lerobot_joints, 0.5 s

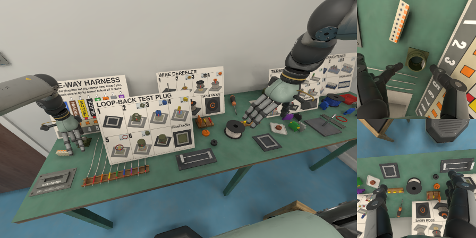R joints -1 134 7 119 -69 40 40, 400 -421 260, 0 0 -100, 0 100 0, 126, tips 0 -75 145, 23 74 147, 0 74 147, -23 74 147. L joints 103 31 -126 54 -72 26 -56, 666 375 51, 0 0 -100, 99 17 0, 58, tips 0 39 145, 23 -102 129, 0 -37 147, -23 -98 133. Torso joints 652. Base. Head -14 43. Camera 135 -20 584, 70 -17 -69, -24 -97 0
{"right_j1.pos": -1.2, "right_j2.pos": 134.0, "right_j3.pos": 7.2, "right_j4.pos": 118.7, "right_j5.pos": -69.0, "right_j6.pos": 40.0, "right_j7.pos": 39.9, "right_grip.pos": 100, "right_thumb_x.pos": 0.0, "right_thumb_y.pos": -75.3, "right_thumb_z.pos": 145.1, "right_index_x.pos": 23.0, "right_index_y.pos": 73.6, "right_index_z.pos": 146.7, "right_middle_x.pos": 0.0, "right_middle_y.pos": 73.6, "right_middle_z.pos": 146.7, "right_ring_x.pos": -23.0, "right_ring_y.pos": 73.6, "right_ring_z.pos": 146.7, "left_j1.pos": 103.1, "left_j2.pos": 30.8, "left_j3.pos": -126.1, "left_j4.pos": 54.1, "left_j5.pos": -72.0, "left_j6.pos": 26.0, "left_j7.pos": -56.3, "left_grip.pos": 46, "left_thumb_x.pos": 0.0, "left_thumb_y.pos": 38.6, "left_thumb_z.pos": 145.1, "left_index_x.pos": 23.0, "left_index_y.pos": -102.4, "left_index_z.pos": 129.1, "left_middle_x.pos": 0.0, "left_middle_y.pos": -36.9, "left_middle_z.pos": 146.7, "left_ring_x.pos": -23.0, "left_ring_y.pos": -98.0, "left_ring_z.pos": 133.2, "t1.pos": 652.4, "forward.pos": 0.0, "left.pos": 0.0, "turn_left.pos": 0.0, "pan.pos": -13.6, "tilt.pos": 43.3}

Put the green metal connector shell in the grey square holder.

{"right_j1.pos": -1.2, "right_j2.pos": 134.0, "right_j3.pos": 7.2, "right_j4.pos": 118.8, "right_j5.pos": -69.0, "right_j6.pos": 40.0, "right_j7.pos": 39.9, "right_grip.pos": 100, "right_thumb_x.pos": 0.0, "right_thumb_y.pos": -75.3, "right_thumb_z.pos": 145.1, "right_index_x.pos": 23.0, "right_index_y.pos": 73.6, "right_index_z.pos": 146.8, "right_middle_x.pos": 0.0, "right_middle_y.pos": 73.6, "right_middle_z.pos": 146.8, "right_ring_x.pos": -23.0, "right_ring_y.pos": 73.6, "right_ring_z.pos": 146.8, "left_j1.pos": 100.8, "left_j2.pos": 30.7, "left_j3.pos": -125.9, "left_j4.pos": 53.3, "left_j5.pos": -70.1, "left_j6.pos": 25.2, "left_j7.pos": -56.0, "left_grip.pos": 46, "left_thumb_x.pos": 0.0, "left_thumb_y.pos": 39.0, "left_thumb_z.pos": 145.2, "left_index_x.pos": 23.0, "left_index_y.pos": -103.1, "left_index_z.pos": 128.4, "left_middle_x.pos": 0.0, "left_middle_y.pos": -37.3, "left_middle_z.pos": 146.8, "left_ring_x.pos": -23.0, "left_ring_y.pos": -102.5, "left_ring_z.pos": 129.0, "t1.pos": 652.5, "forward.pos": 0.0, "left.pos": -0.1, "turn_left.pos": 0.0, "pan.pos": -13.8, "tilt.pos": 43.3}
